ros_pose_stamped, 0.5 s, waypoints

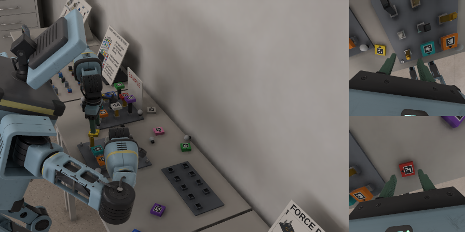R 359 -251 59, 0 0 -100, -14 -99 0, 57. L 365 43 126, 0 0 -100, -55 -84 0, 57. Base. Camera -59 -1319 1114, 43 72 -55, 88 -48 6
right_pose: {position: {x: 0.3586, y: -0.2507, z: 0.0594}, orientation: {x: 0.997, y: -0.073, z: 0.000, w: 0.002}}
right_gripper: {position: 0.0573}
left_pose: {position: {x: 0.3650, y: 0.0433, z: 0.1259}, orientation: {x: -0.958, y: 0.285, z: -0.002, w: 0.001}}
left_gripper: {position: 0.0566}
base: {forward: 0.0000, left: 0.0000, turn_left: 0.000}

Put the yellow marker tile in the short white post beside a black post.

left_pose: {position: {x: 0.3753, y: 0.0820, z: 0.1260}, orientation: {x: -1.000, y: -0.008, z: 0.001, w: -0.001}}
base: {forward: 0.0000, left: -0.0001, turn_left: 0.000}
